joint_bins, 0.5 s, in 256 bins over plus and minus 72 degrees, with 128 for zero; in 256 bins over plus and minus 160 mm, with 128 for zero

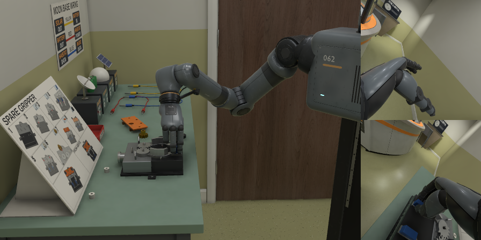R joints 1 42 15 120 72 -92 -33, 475 -345 890, 0 -1 -100, 62 78 -1, 6, tips 17 35 123, 24 58 124, 6 57 124, -14 43 56. L joints -31 44 44 144 -116 43 -90, 444 286 1121, 71 -68 -21, -69 -73 3, 96, tips 17 13 122, 29 -106 123, 6 -107 125, -18 -107 121. Torso joints 606. Camera 1203 530 1396, -61 -72 -34, -76 65 -2

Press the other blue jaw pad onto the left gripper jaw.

129 129 129 129 129 126 130 0 128 129 127 128 128 128 128 128 128 128 128 128 127 128 129 128 129 128 127 255 128 128 128 128 128 128 128 128 128 128 128 128 128
